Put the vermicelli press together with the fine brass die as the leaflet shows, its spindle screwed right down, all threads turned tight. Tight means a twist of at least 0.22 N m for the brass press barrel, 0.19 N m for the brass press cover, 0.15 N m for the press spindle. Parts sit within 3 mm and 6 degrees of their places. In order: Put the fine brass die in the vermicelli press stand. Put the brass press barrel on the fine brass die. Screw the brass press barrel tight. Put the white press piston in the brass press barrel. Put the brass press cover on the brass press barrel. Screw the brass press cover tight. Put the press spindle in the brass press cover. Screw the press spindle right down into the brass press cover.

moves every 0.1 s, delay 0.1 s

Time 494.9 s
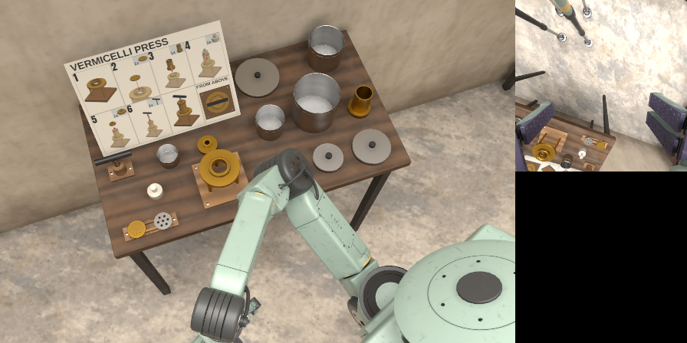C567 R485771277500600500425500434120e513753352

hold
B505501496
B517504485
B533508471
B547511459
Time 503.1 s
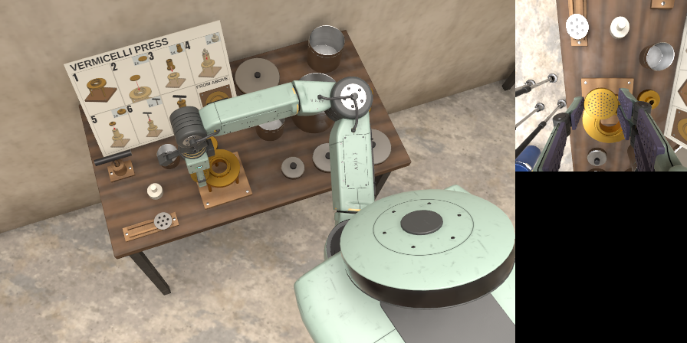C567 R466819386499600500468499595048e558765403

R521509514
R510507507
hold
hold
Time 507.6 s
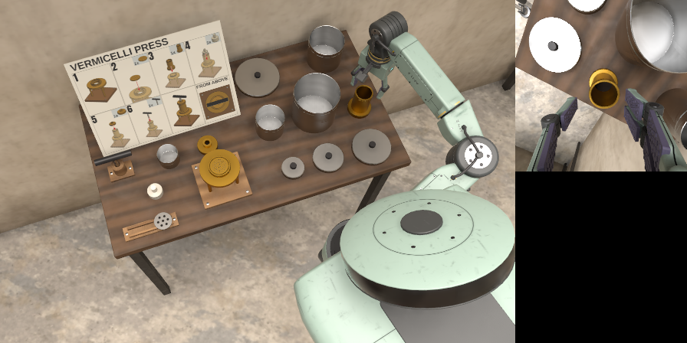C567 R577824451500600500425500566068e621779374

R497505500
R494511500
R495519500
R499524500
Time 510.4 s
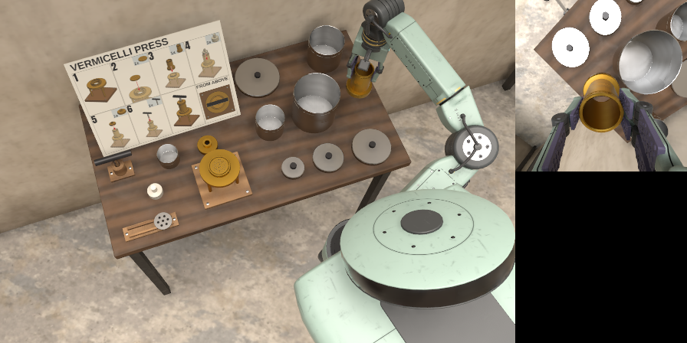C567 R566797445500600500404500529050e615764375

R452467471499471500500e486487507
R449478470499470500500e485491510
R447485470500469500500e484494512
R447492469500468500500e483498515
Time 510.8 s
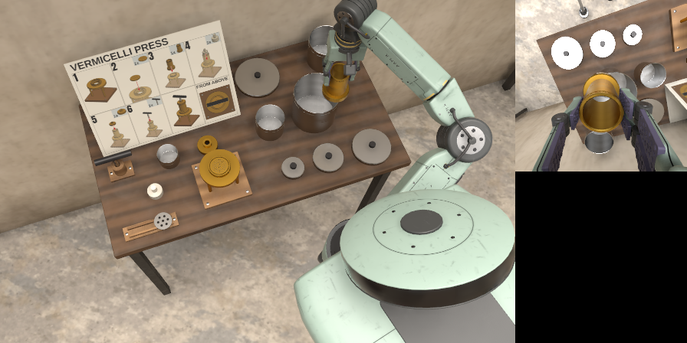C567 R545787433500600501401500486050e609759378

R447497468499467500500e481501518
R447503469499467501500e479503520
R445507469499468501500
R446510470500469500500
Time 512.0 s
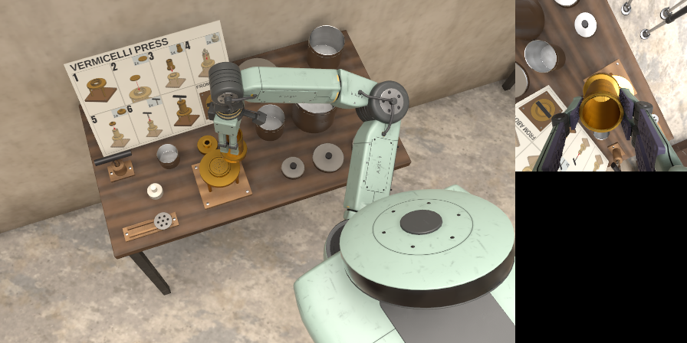C567 R479802395501600500487500401050e566766403

R478515487499484501500
R490507494499490500500
R497502498
hold
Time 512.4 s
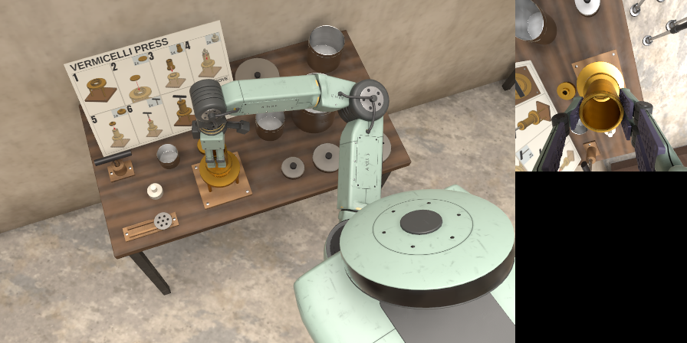C567 R474806391501600500503500400050e560769405

hold
R500503502500502501500
R500508502500503501500
R500509501500502500500e503501500
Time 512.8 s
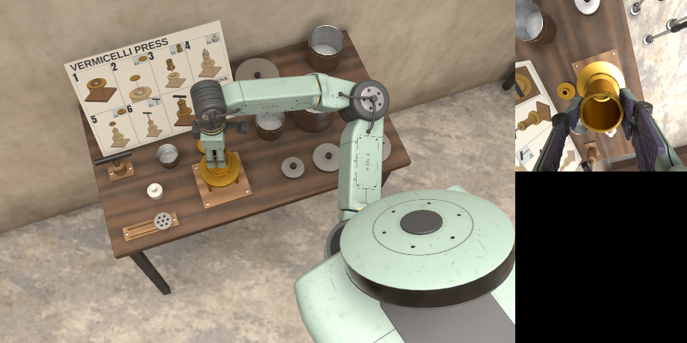C567 R474808391499600500500500400050e560770405

R501507500
R501505500
R500504500500501500500
R500502500500508500500
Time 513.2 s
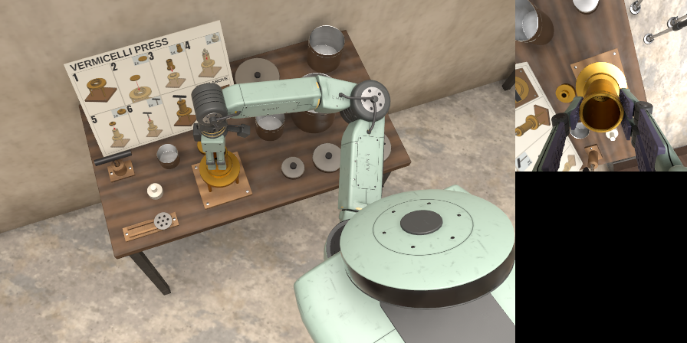C567 R474811391500600500500500400051e561770405

R499501500500519500500
R500501500500537500500
R500500500500552500500
R500500500500560500500
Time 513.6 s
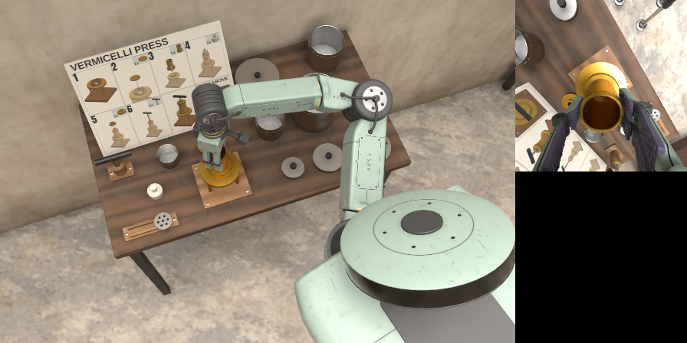C567 R474811391500600500453500412050e562766403

R499501500500560500500e502488495
R499501500500562500500
R499501500500561500500e500498499
R499501500500561500500e499500500
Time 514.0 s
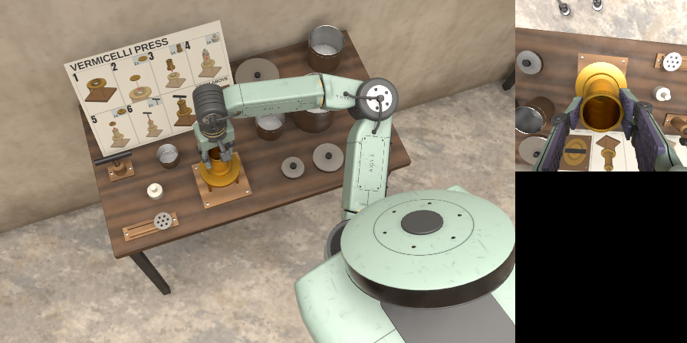C567 R474811391500600500402500481050e563761401

R499501500500560500500e498504502
R499501500500562500500e498502501
R499501500500562500500e498501501
R499501500500562500500e499499500
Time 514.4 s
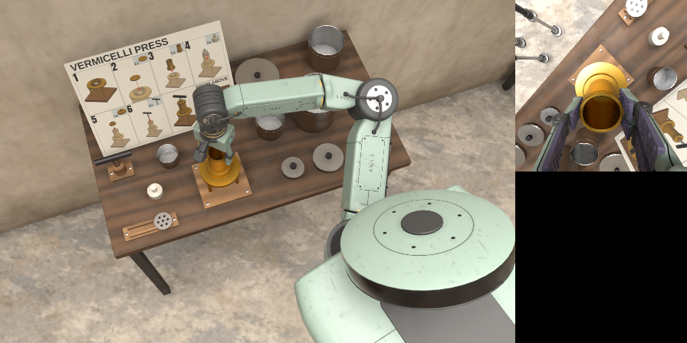C567 R474811391500600500422500563050e563762401

R499501500500562500500e499498499
R499501500500562500500e498502501
R499501500500562500500e499500500
R499501500500561500500e498502501
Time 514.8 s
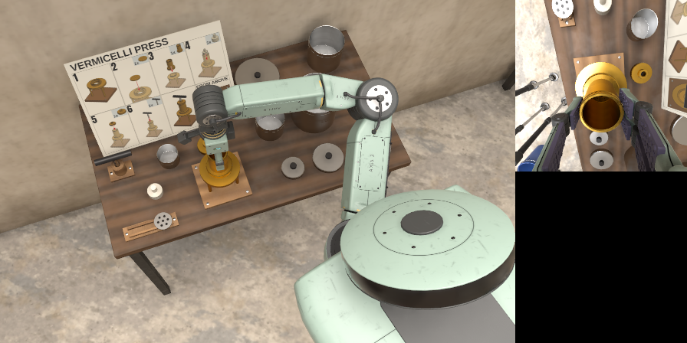C567 R474811391500600500499500600050e563761401

R499501501500562500500e499502501
R499501501500562500500e499502501
R499501501500562500500e500500500
R499501501500561500500e501500500
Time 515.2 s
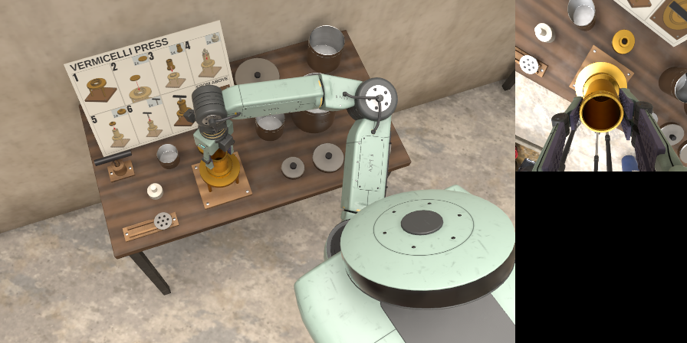C567 R474812391500600500578500563050e563762401

R499501501500561500500e500502501
R499500501500562500500e501500500
R499500501500561500500e500502501
R500500500500561500500e501498499
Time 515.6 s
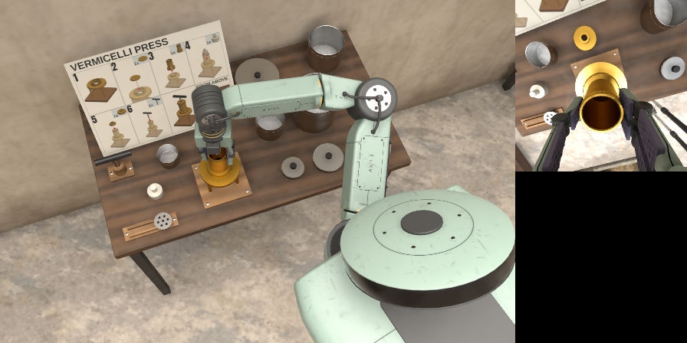C567 R474812391500600500598500480050e563762401

R500500500500561500500e500500500
R500500500500561500500e501496498
R500500500500557500500
R500500500500537500500
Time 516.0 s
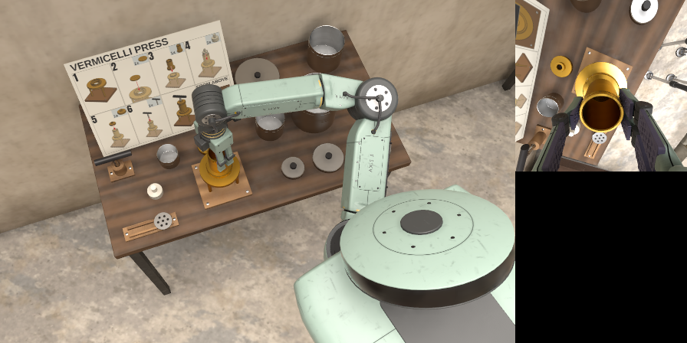C567 R474812391500600500548500412050e563759400

R500500500500514500500
hold
hold
R499501500500500500515
R499501500500500500509
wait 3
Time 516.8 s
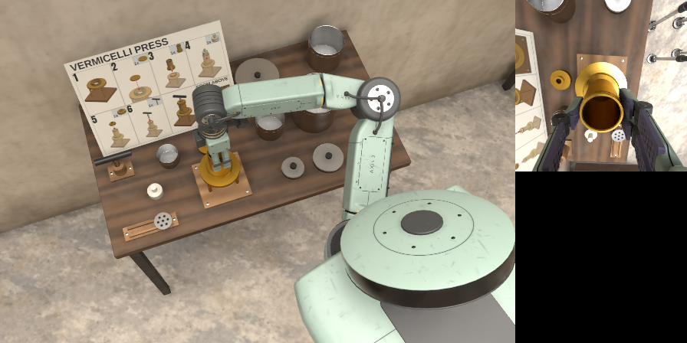C567 R474812391500600500537500407050e563757399

hold
R500501500
hold
R501500500500496500507
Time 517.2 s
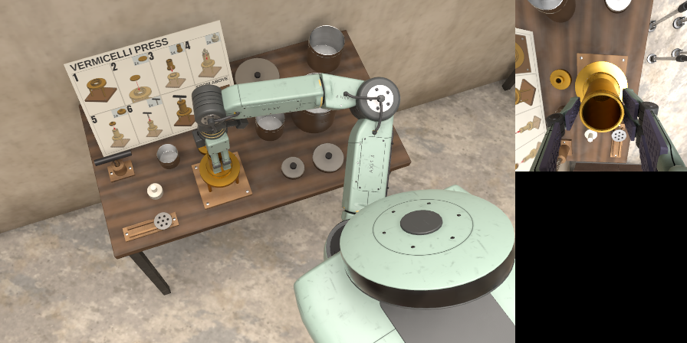C567 R474812391500600500537500407060e563757399

R500499500500475500500
R500499500500452500500e497521510
R500499500500440500500
R500500500500438500500
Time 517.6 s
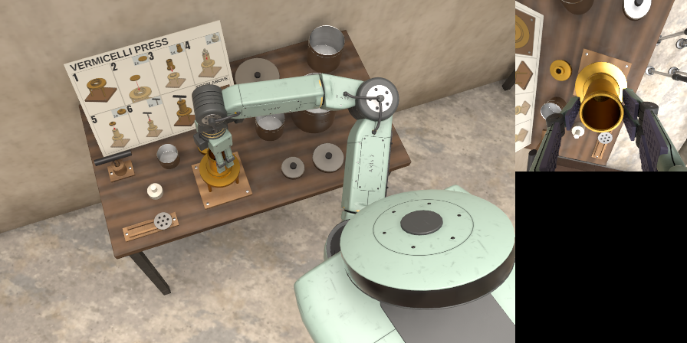C567 R474812391500600500574500433062e562764402

R500500500500438500500
R500501500500438500500e498511504
R500501500500439500500
R500500500500437500500e501499500
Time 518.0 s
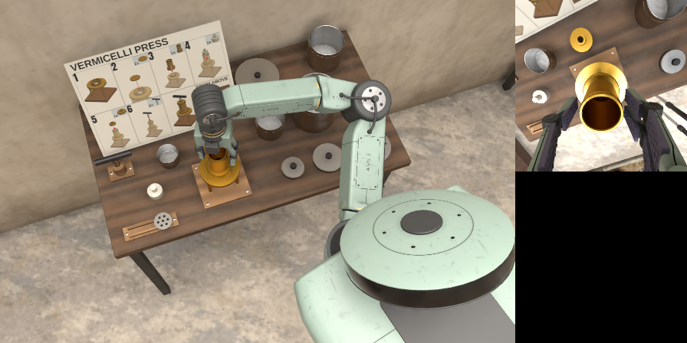C567 R474812392500600500599500516067e561770405

R500500500500438500500
R501499500500437500500e502496499
R500500500500437500500e501501500
R500500501500437501500e502496498
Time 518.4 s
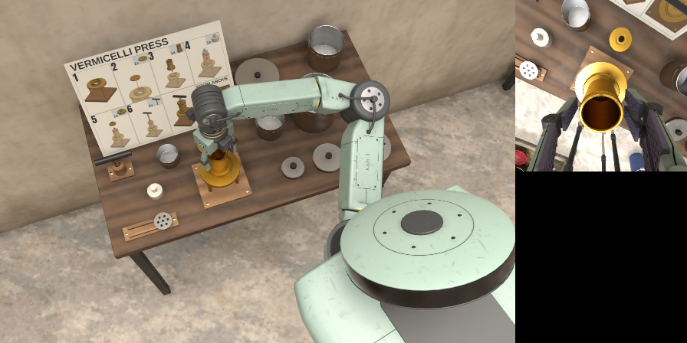C567 R474812392500600500549500587067e561770405

R500500500500439500500
R500500500500439500500e501499500
R500500499500438500500e499502501
R500500500500437500500e501496499
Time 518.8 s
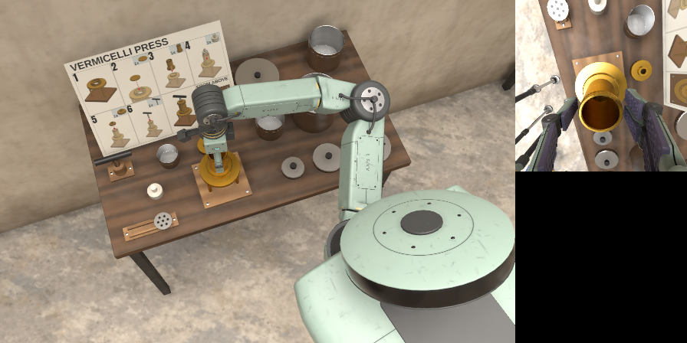C567 R474812392500600500464500593067e561770405

R500500500500437500500e499501500
R500500501500438500474e501497499
R500500500500438500500e499503501
R500500500500442500500e501496499
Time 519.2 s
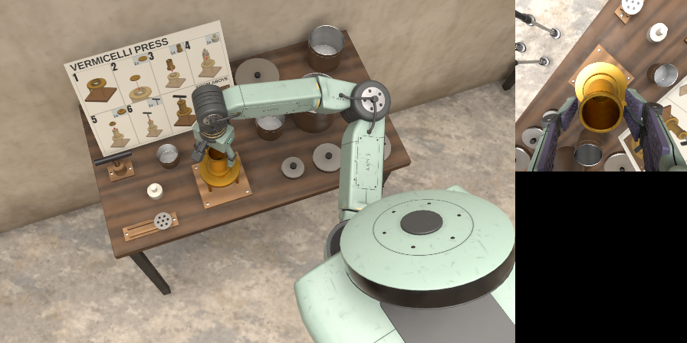C567 R474812392500600500404500530063e561770405

R500500500500462500500e501494498
R500500501500486500500
hold
R499500501500500500500
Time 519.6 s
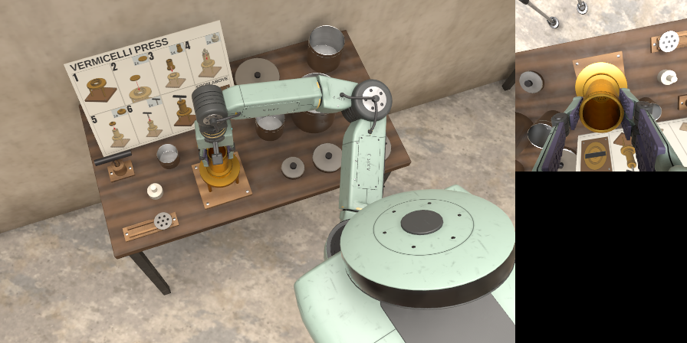C567 R474812391500600500401500485051e561769404

hold
R499500501500504500500
R500500501501525500500
R500500501501549500500
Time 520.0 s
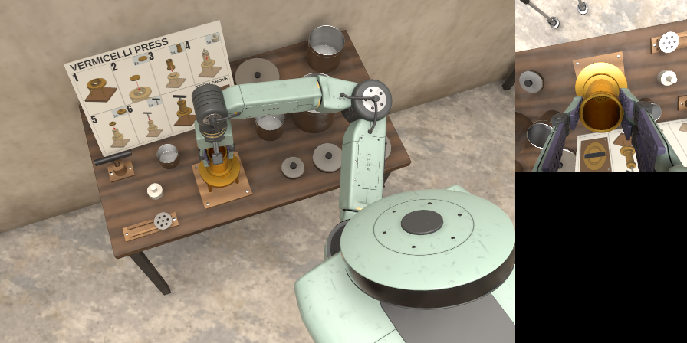C567 R474812391500600499401500489050e562768404

R500500501501562500500
R500500501500563500500e503486494
R500500501500563500500e501492496
R499500501500564500500e500499499
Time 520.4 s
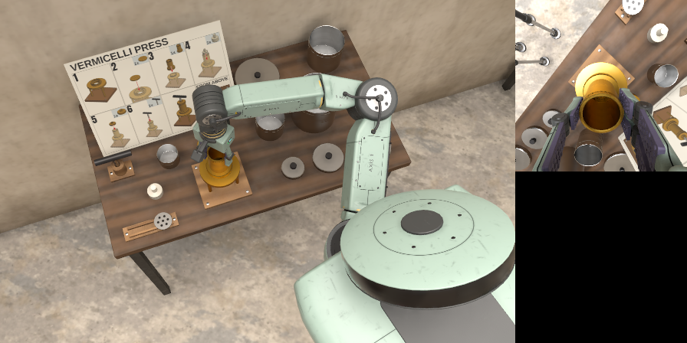C567 R474812391500600500426500567050e563762401

R499500501500564500500e499501500
R499500501500563500500e499500500
R500500501500564500500e499502501
R500500501500563500500e499499500
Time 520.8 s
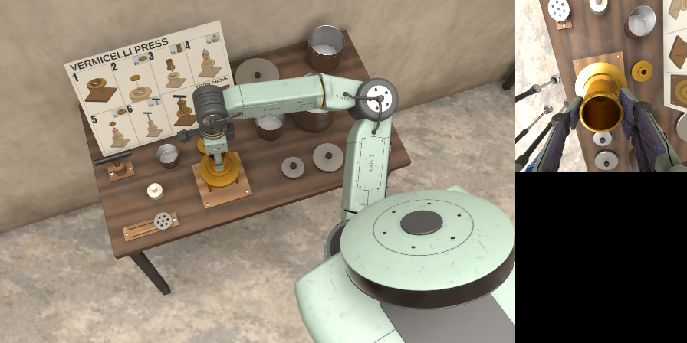C567 R474812391500600500507500600050e563762401

R500500501500563500500e498502501
R499500501500563500500e499501501
R499500501500563500500e499502501
R499500501500563500500e500497499
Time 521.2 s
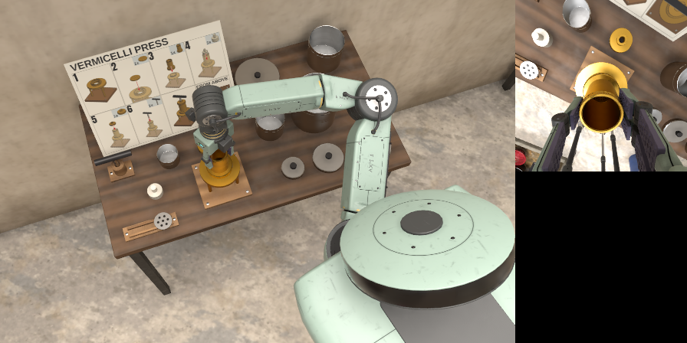C567 R474812391500600500582500557050e563762402

R500500500500564500500e500498499
R500500500500563500500e500501500
R500500500500563500500e500499499
R500500500500562500500e500498499
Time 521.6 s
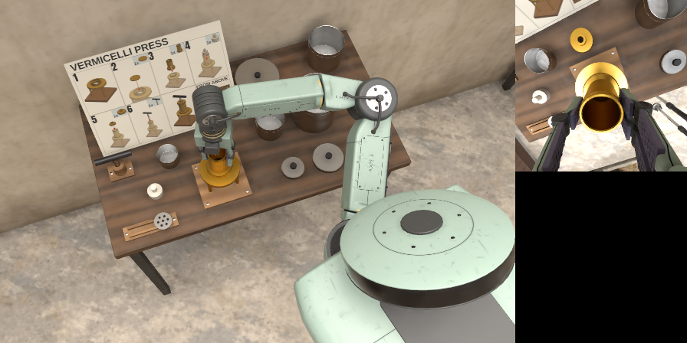C567 R474812391500600500596500471050e563762401

R500500500500563500500e500495498
R500500500500559500514
R500499500500538500509
R500499500500515500500
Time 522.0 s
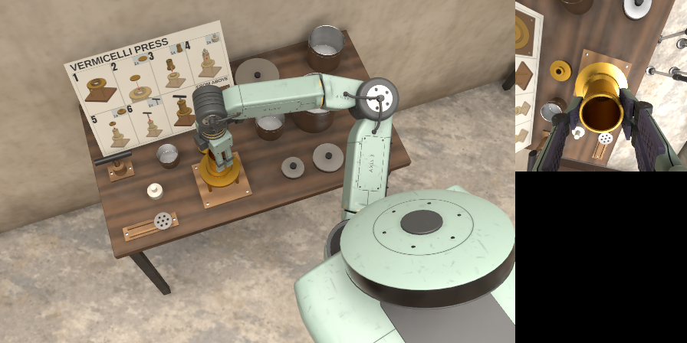C567 R474812391500600500542500409052e564757399

hold
R500501500500496500507
R500500500500475500500e498514507
R500500500500452500500
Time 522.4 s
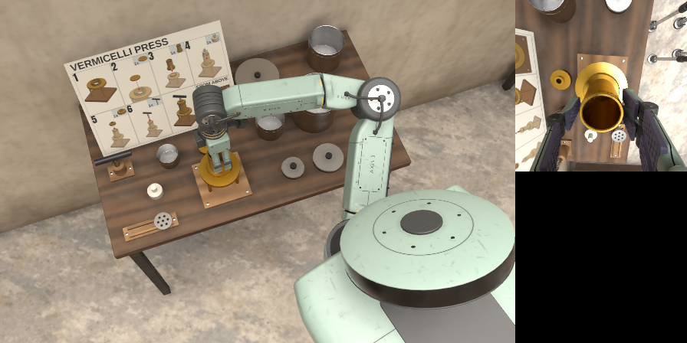C567 R474812391500600500542500409061e563759400

R500500500500440500500
R500500500500437500500
R500500500500438500500e493524509
R500500500500439500500e496511504
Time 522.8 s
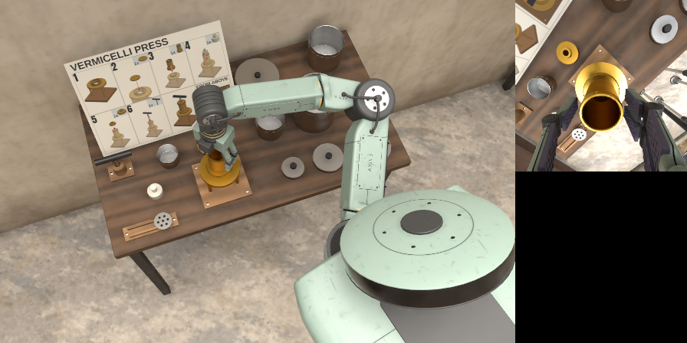C567 R474812391500600500596500471067e562769404

R500500500500437500500
R500500500500439500500e500497499
R500501500500439500500
R500500500501438500500e501496499
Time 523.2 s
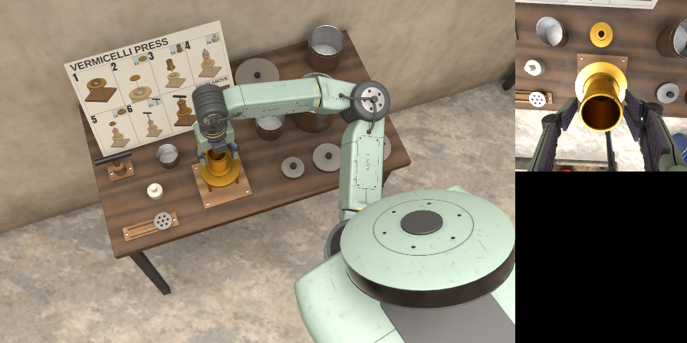C567 R474812392500600500582500557067e561771405

R500500500500437500500e500500500
R500499500500438500500e501497499
R500500500500438500500e500503501
R500500500500439500500e501497499
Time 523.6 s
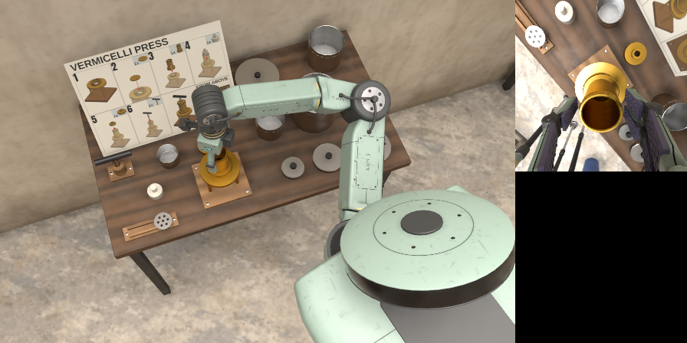C567 R474812391500600500507500600067e561770405

R500500500500437500500e500503501
R500500500500438500500e501498499
R500500500500438500500e499503501
R500500500500438500474e500497499
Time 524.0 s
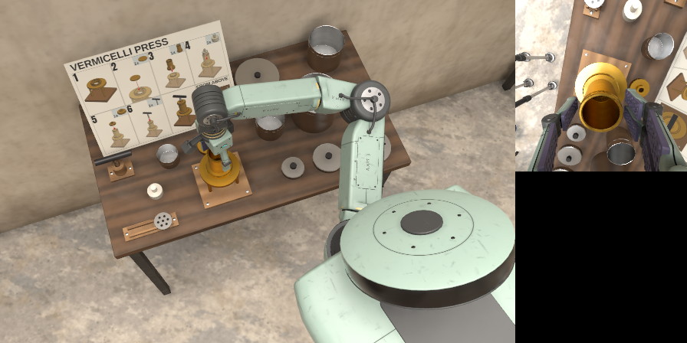C567 R474812391500600500426500567067e561771405

R500500500500439500500e499500500
R500500501500442500500e501497499
R500500500500463500500e502494498
R500500500500486500500
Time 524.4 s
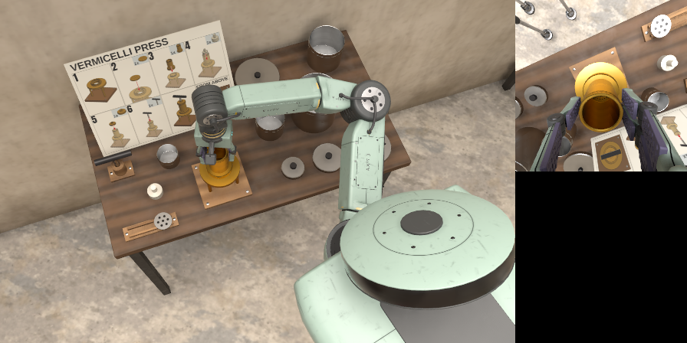C567 R474812391500600500401500490051e561769404

hold
hold
hold
hold
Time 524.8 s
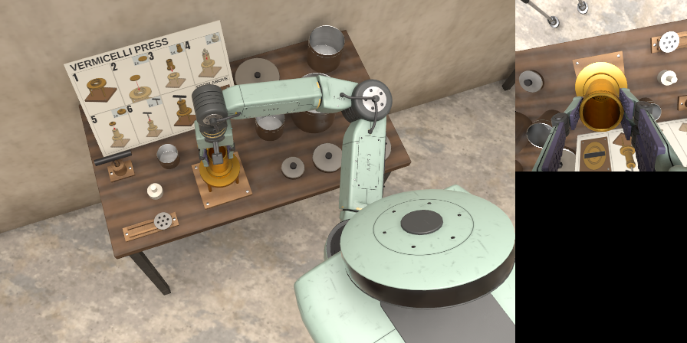C567 R474812391500600500401500484051e561769404

R500500500500525500500
R500500500500550500500
R500500500500561500500
R499500500500562500500e502488495
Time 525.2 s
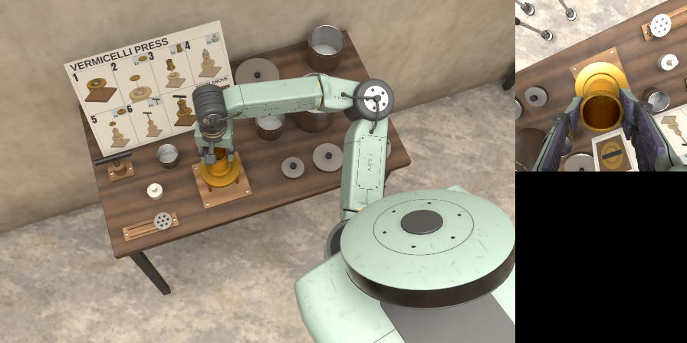C567 R474812391500600500405500530051e563763402

R499500500500561500500e500494497
R499500500500561500500e499500500
R499501500500562500500e499501501
R499501500500562500500e499499500
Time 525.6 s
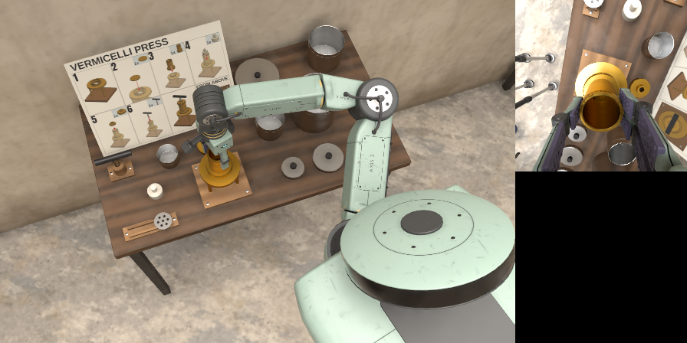C567 R474812391500600500463500593051e563762401

R499500500500563500500e499503501
R500500501500561500500e500501500
R500500501500561500500e499503501
R500500501500562500500e500497499
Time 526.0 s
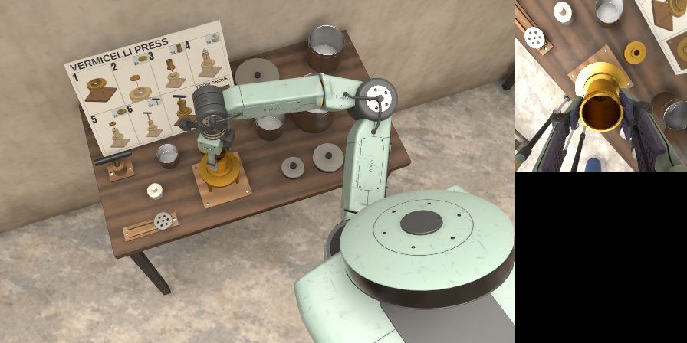C567 R474812391500600500549500587051e563762401

R499500501500563500500e499500500
R499500501500563500500e500499500
R500500501500563500500e500502501
R500500501500562500500e500502501
